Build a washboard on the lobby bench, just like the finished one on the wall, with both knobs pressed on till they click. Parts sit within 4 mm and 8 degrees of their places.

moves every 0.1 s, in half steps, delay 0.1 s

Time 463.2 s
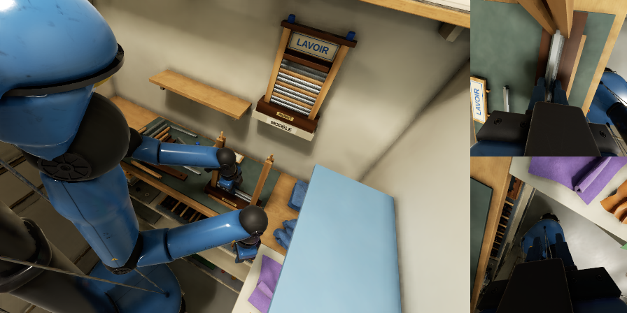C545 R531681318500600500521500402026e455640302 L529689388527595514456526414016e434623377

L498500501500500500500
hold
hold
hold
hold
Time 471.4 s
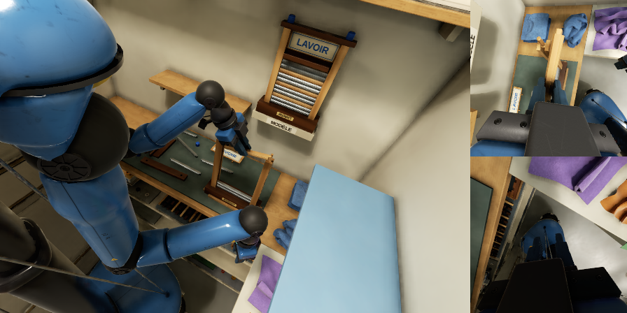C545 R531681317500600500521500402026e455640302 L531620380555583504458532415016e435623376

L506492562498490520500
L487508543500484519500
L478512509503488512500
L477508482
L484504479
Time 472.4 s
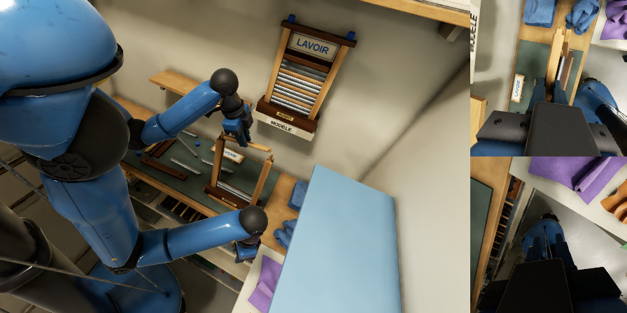C545 R531681318500600500521500402026e455640302 L529620388542591508461526412016e442616380

L497512499500500504500
L497526499501502506500
L500534500503502505500
L503540501504500507500
L500552500505500511500
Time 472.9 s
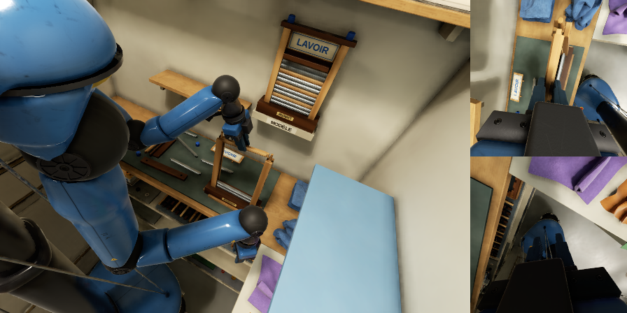C545 R531681317500600500521500402026e455640302 L529626388538592509459525412016e441617380

L500564500506500513500
L502580499507500512500
L499594498506500510500
L499600498
L500602500
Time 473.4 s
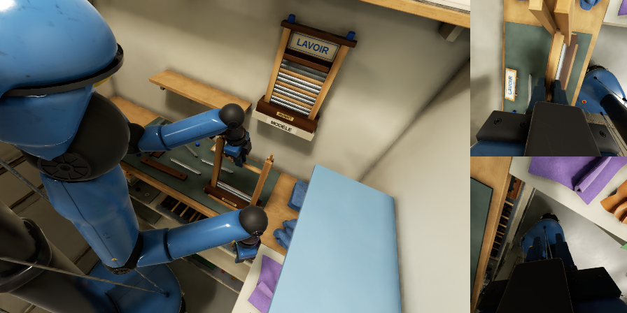C545 R531681317500600500521500402026e455640302 L529648388527595514456525414016e439619378

L498600501
L498600501
L500598500
L500592500
L500568500
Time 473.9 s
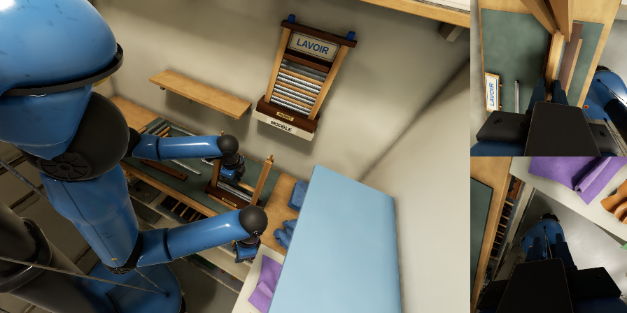C545 R531681318500600500521500402026e455640302 L529676388527595514456525414016e434624378

L500544500500500500515
L500522500500500500508
hold
hold
hold
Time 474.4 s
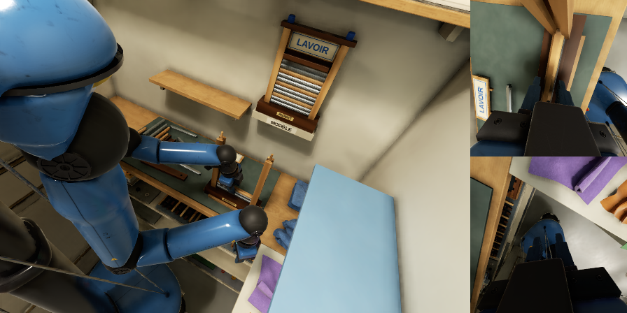C545 R531681318500600500521500402026e455640302 L529685388527595514456525414024e433624377

hold
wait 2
L488478484
L473458465
L453460452503498501500
L437474448507498500500
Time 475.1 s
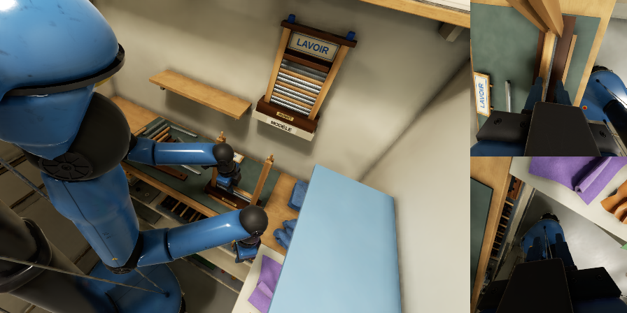C545 R532681318500600500521500402026e455640302 L525679383527595514456526414024e430626376

L416496475507498500500
L404514513504498500500
L405522541497500499500
L414522559490500499500
L430516572487500499500
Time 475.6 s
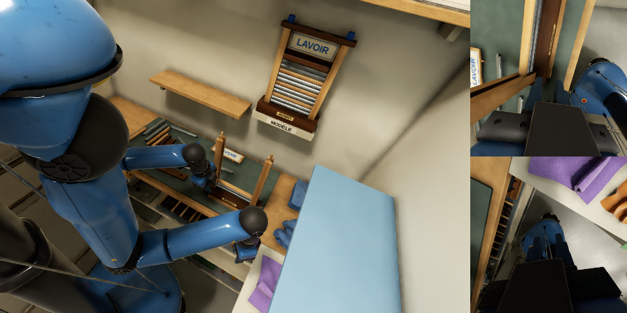C545 R531681317500600500521500402026e455641302 L502680384528595516457528414024e409636375

L449510584487500499500
L472508595491498501500
L494510600497496502500
L515520599501494502500
L532530596504494502500
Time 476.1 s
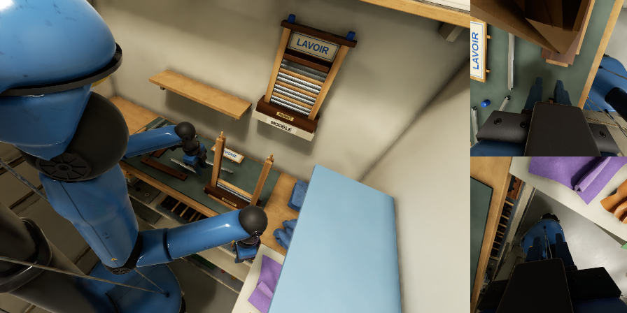C545 R531681317500600500521500402026e455640302 L493683410528595509459520411024e400638381

L545538590506494501500
L551544581508494502500
L547542563508494502500
L538534545508496502500
L521520522
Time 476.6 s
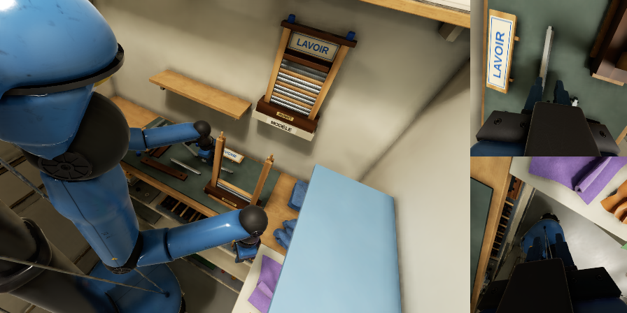C545 R531681318500600500521500402026e455640302 L505695431526595515464524410024e415632391

hold
L502498499502500499500
hold
L502502499
L506516501
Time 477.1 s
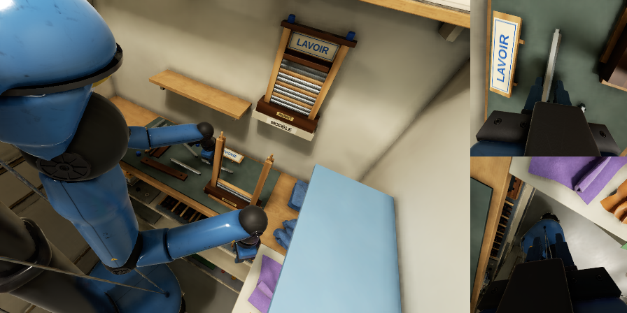C545 R531681317500600500521500402026e455640302 L507696433526595517464526410024e419630392

L509530504
L510532505
L509528506
L502516503
hold
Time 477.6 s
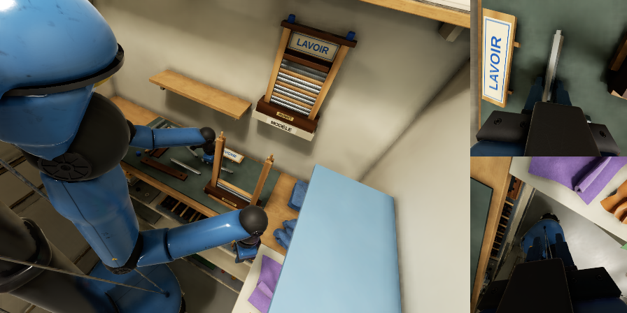C545 R531681318500600500521500402026e455640302 L509704434525595517464526410024e423628394

L500500500500500500476
hold
hold
hold
hold
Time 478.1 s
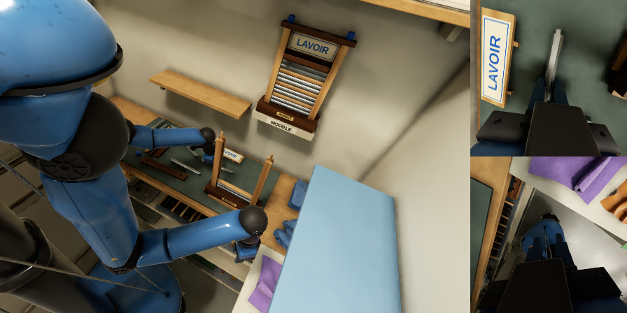C545 R531681318500600500521500402026e455640302 L509704434525595517464526410017e423628394

hold
L506474501502500499500
L513446501503502498500
L525426498503504498500
L534416498503504498500
L533424496503504498500
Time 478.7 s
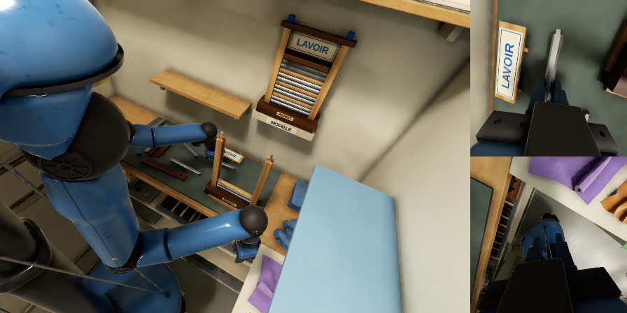C545 R531681318500600500521500402026e455641302 L512694434527595518463528411016e423628393

L526442493502504499500
L514470496
L504490500
hold
hold
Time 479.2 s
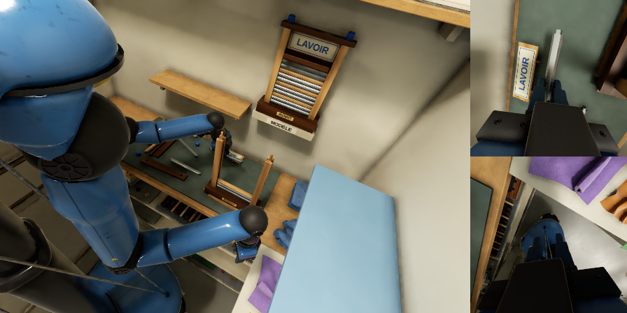C545 R531681317500600500521500402026e455641302 L518681433528594519461529413016e427626394

L514470492502502499500
L530440484502504496500
L541420475500504496500
L545412467500506496500
L546408460497506495500
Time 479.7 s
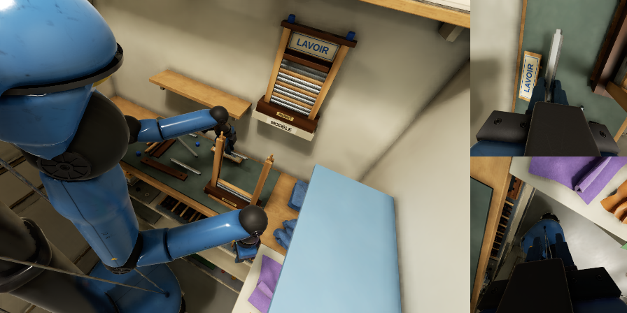C545 R531681318500600500521500402026e455641302 L523670430531593519460531414016e430624393

L541410453496504493500
L534410448494504490500
L528412443492504491500
L517412437490502492500
L506414435490500495500
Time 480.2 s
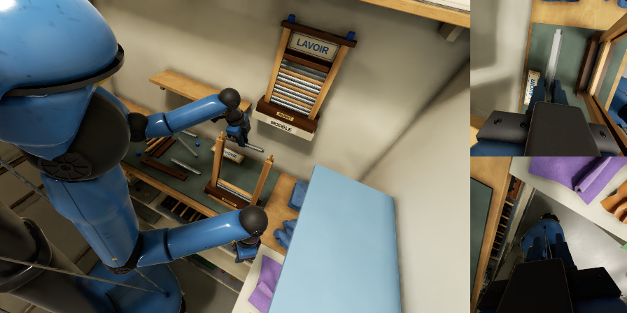C545 R531681318500600500521500402026e455641302 L534645417538591513458530414016e438618390

L497416431491500496500
L489422429493498497500
L488432428
L485448431498498501500
L480474446
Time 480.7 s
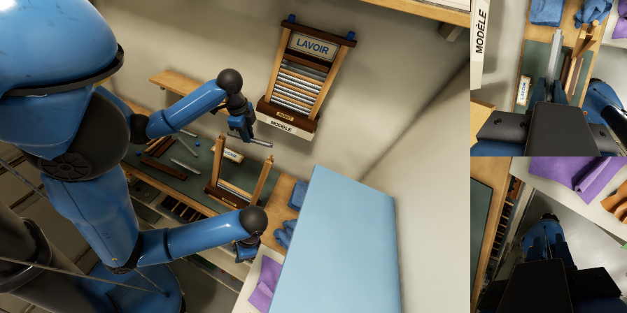C545 R531681318500600500521500402026e455641302 L533622397542590507460526412016e443615384

L478496462
L486504481
hold
hold
hold
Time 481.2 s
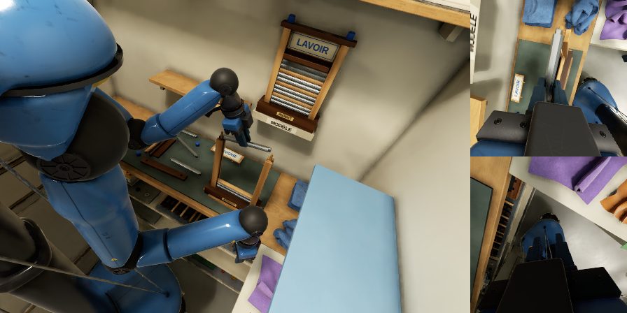C545 R531681317500600500521500402026e455640302 L529620388541591507460525412016e442616380

hold
hold
L499510498502500503500
L499524498501500506500
L499534498503502508500
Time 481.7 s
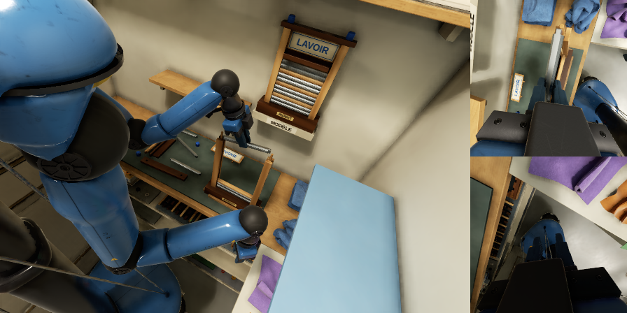C545 R531681317500600500521500402026e455640302 L529621388540592508460525412016e442616380

L500540500504502507500
L500546500505500508500
L500554500506498510500
L501572497506500513500
L499588498506500513500
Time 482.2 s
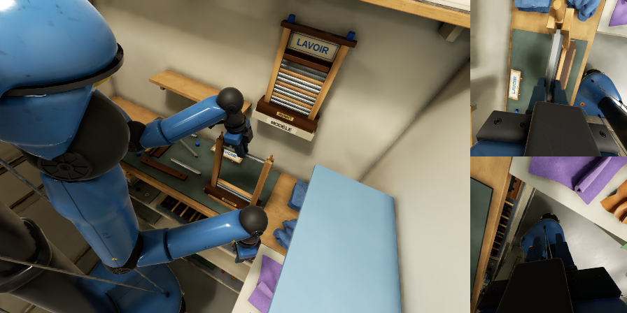C545 R531681318500600500521500402026e455640302 L529635388531594512457525413016e441618378

L500594500
L500596500
L498596501
L498596501
L500592500
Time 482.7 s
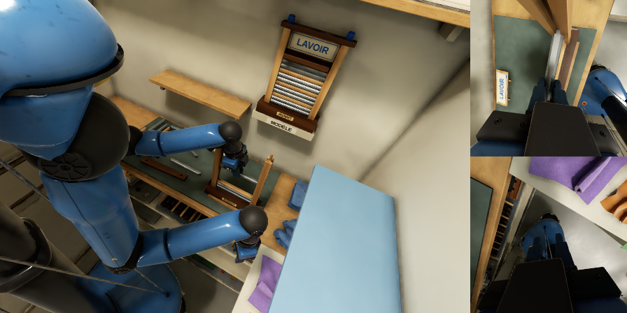C545 R531681318500600500521500402026e455640302 L529662388527595514456525414016e436622377

L500586500
L500566500
L500542500500500500514
L500520500500500500508
hold
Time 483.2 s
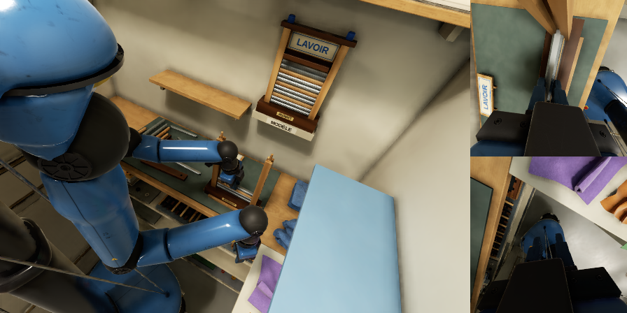C545 R531681318500600500521500402026e455640302 L529681388526595514456525414017e434623377

L497500499
hold
hold
hold
hold
L489478486
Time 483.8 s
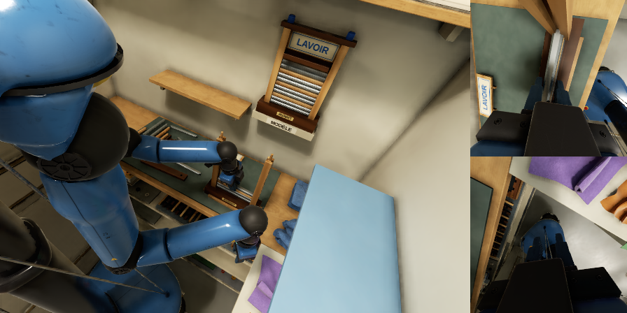C545 R531681318500600500521500402026e455640302 L529681388527595514456525414024e433624377

L474458467
L456464449
L439482444502500499500
L424506477501500497500
L415526518
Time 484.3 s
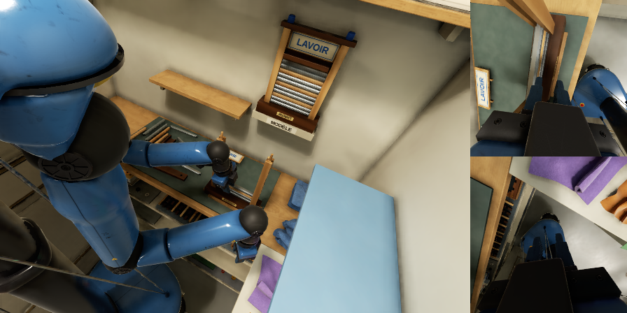C545 R531681318500600500521500402026e455641302 L520674379527595515456526414024e425629374

L412536544500500500500
L416538555
L420538560
L423534562
L426530563503500501500
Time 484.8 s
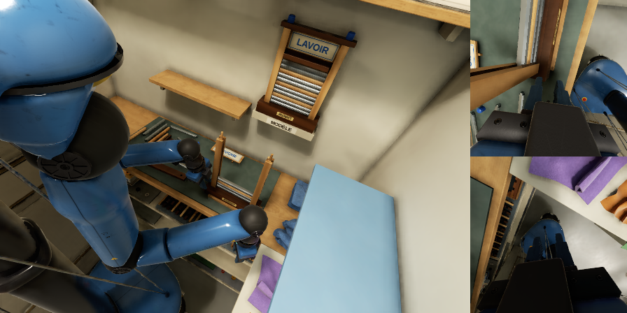C545 R531681318500600500521500402026e455640302 L497683390528595514457526414024e401638377

L427530567
L431528574501500502500
L437526580
L444526584
L452526585
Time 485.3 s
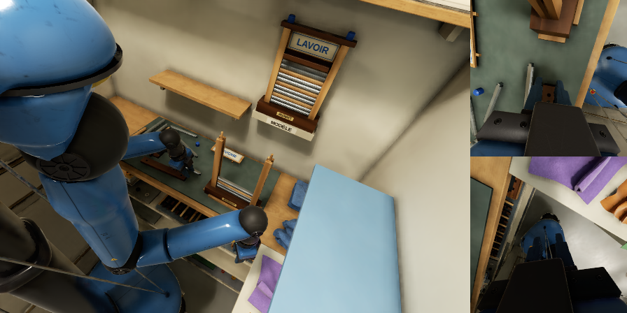C545 R531681317500600500521500402026e455640302 L477691410528595515456526414024e385640377

L463522573501498502500
L475516558
L488508534
L497502511
hold
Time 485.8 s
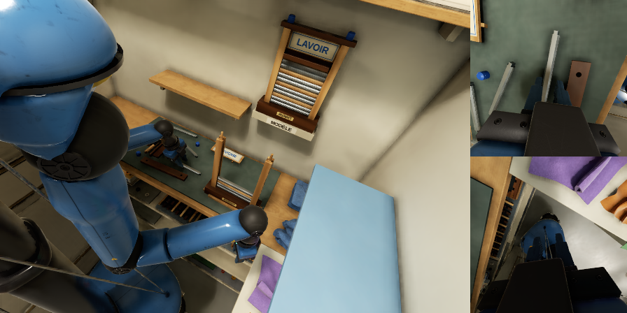C545 R531681318500600500521500402026e455640302 L468696427527595515457526414024e384641378

L499500498
L500502500
L504516502
L509530504
L510532505
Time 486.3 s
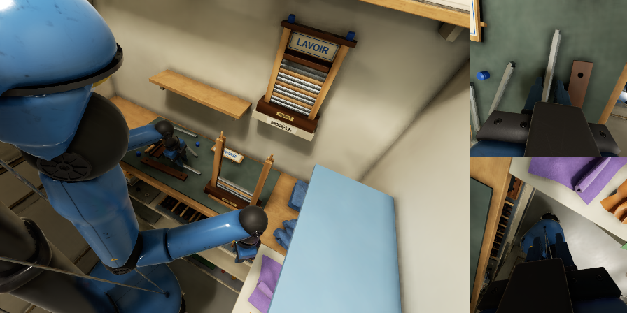C545 R531681317500600500521500402026e455640302 L469698428527595515457526414024e384640378

L509528506
L505516504
hold
hold
L500500500500500500476
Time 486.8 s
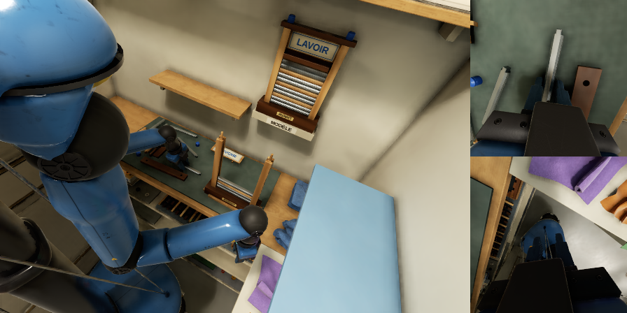C545 R531681318500600500521500402026e455640302 L471704429527595515457526414024e386640379

hold
hold
hold
hold
hold
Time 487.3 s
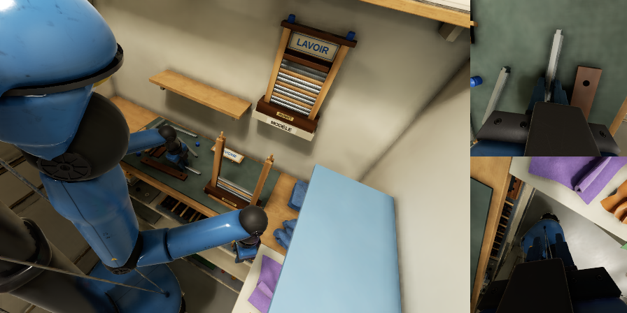C545 R531681317500600500521500402026e455641302 L471704429527595515457526414016e386640379

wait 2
L510478501
L524456501499500498500
L544442503498502497500
L560436505
L567434505499502498500
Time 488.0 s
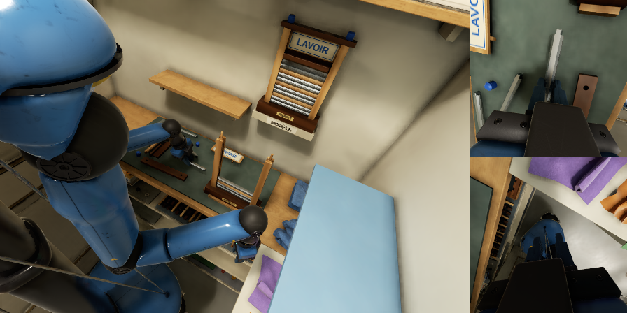C545 R531681318500600500521500402026e455641302 L478694429529595514456526414016e390640381

L564434505500502496500
L553444502
L540456501498500497500
L522476501
hold
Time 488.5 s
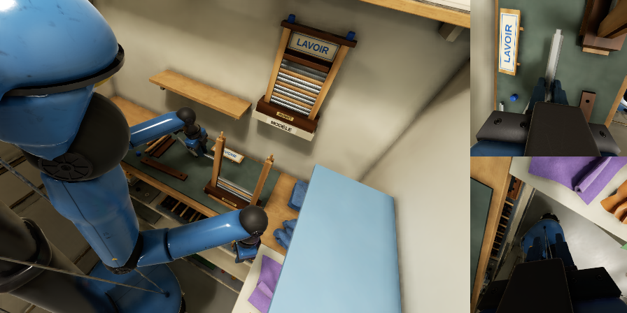C545 R531681318500600500521500402026e455640302 L492679430531594513456526414016e403637387

hold
hold
L522476498
L546450497501500497500
L561434495499500498500
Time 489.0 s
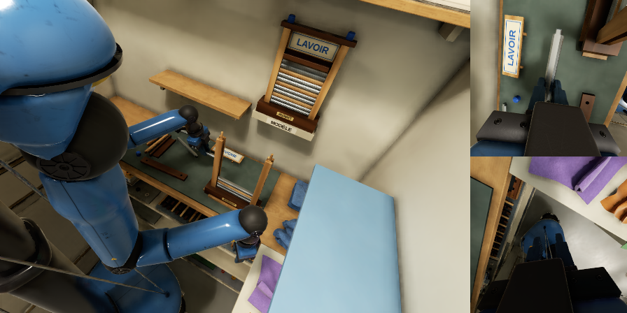C545 R531681318500600500521500402026e455641302 L496675430532594513457527414016e405636388

L570428491498500497500
L573424485498500497500
L571422481498498497500
L568422474498498497500
L566424466498498497500
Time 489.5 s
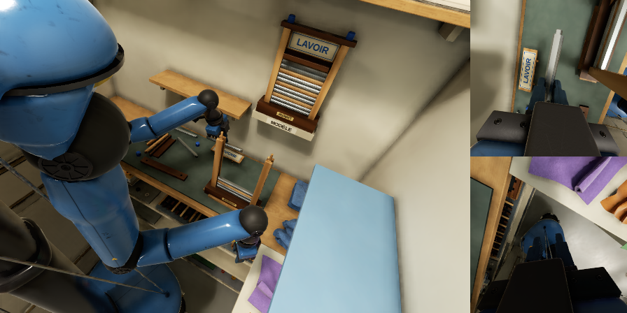C545 R531681318500600500521500402026e455640302 L515655426534593512458526413016e423629392

L561426457498498497500
L556426451497498495500
L548428441497500495500
L541426434497500495500
L527428426497500495500
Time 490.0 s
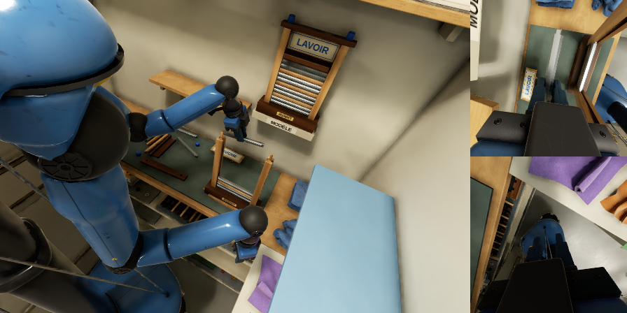C545 R531681318500600500521500402026e455640302 L531635412538592510460526412016e438618390

L513432423497502495500
L497442424
L486456429498502497500
L479478444
L477498463
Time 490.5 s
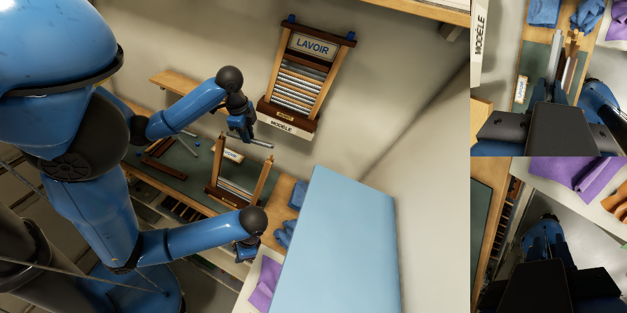C545 R531681317500600500521500402026e455640302 L531619392542591508460526412016e444614382

L486504481
L495502496500500500500
hold
hold
L500512500502500503500
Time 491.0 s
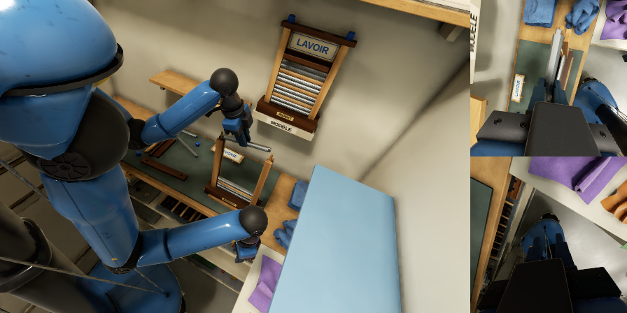C545 R531681318500600500521500402026e455640302 L529620388541591508460526412016e442616380

L500526500503500505500
L501536497504500507500
L502544499504500507500
L500556500506500510500
L500570500507500515500
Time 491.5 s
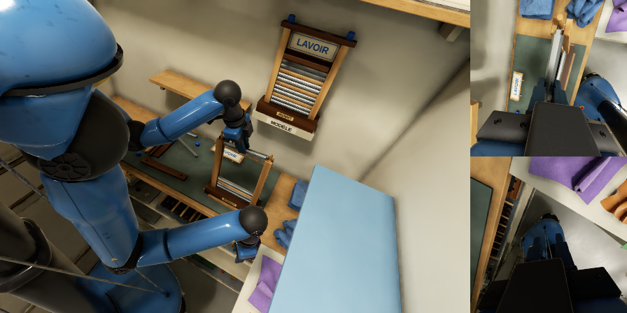C545 R531681317500600500521500402026e455640302 L529629388536593511459526413016e441617379

L500586500506500513500
L499600498505500508500
L499606498
L500604500
L498602501
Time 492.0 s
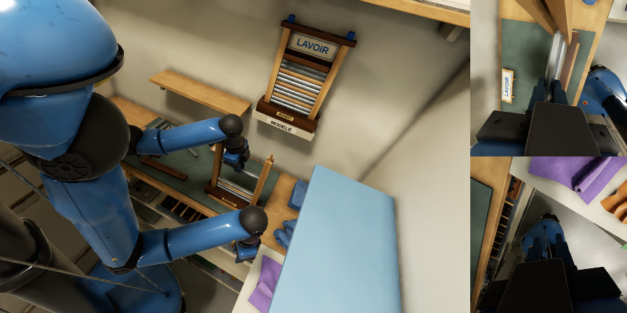C545 R531681317500600500521500402026e455641302 L529656388527595515457526414016e437621377

L498598501
L500576500
L500550500499500498515
L500524500500500500508
L500506500500500500500
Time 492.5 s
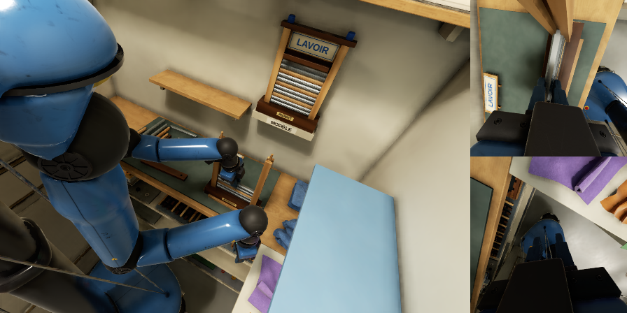C545 R531681318500600500521500402026e455640302 L529677388528595515457526414016e433624377

hold
hold
hold
hold
hold
hold
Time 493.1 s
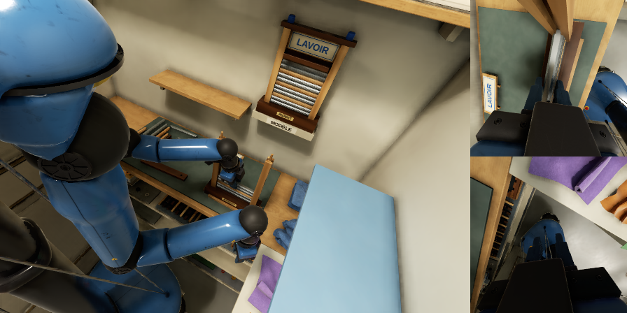C545 R531681318500600500521500402026e455641302 L529677388528595515457526414024e433624377

L487476482
L473458465
L451468453500496500500
L433488453500490500500
L416506487502482499500
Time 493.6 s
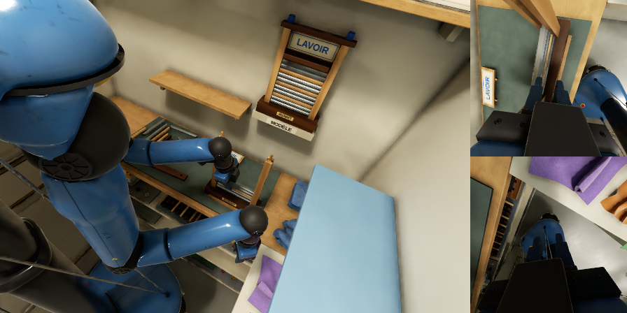C545 R531681318500600500521500402026e455640302 L522671380528595516459526413024e428627375

L407518528501474497500
L403522549499470498500
L406522557499466498500
L408520560499464498500
L411518561500464500500
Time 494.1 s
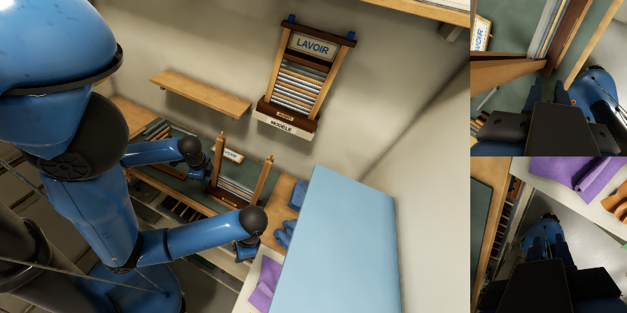C545 R531681318500600500521500402026e455640302 L496675390525594522484527405024e406637376

L412518562500464500500
L413518564500464500500
L414518566500466500500
L415518568500466500500
L415518568500466500500
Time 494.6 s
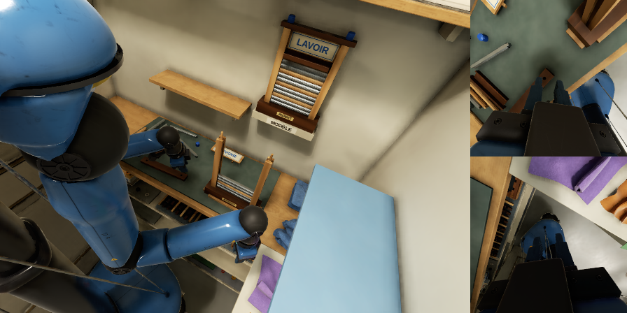C545 R531681317500600500521500402026e455640302 L472680408517594529517526405024e387640377

L415518568498468501500
L414520566499470503500
L414520566501470502500
L416518565500470500500
L416520565498470501500
